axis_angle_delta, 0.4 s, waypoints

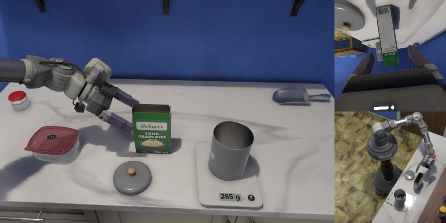R 454 287 144, 57 -57 -59, 71 71 0, 94. Camera 154 -195 628, 52 56 -65, 74 -68 0

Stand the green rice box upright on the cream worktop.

position: -3.7 3.9 3.8; rotation: 0.62 -0.33 -0.72 0.3
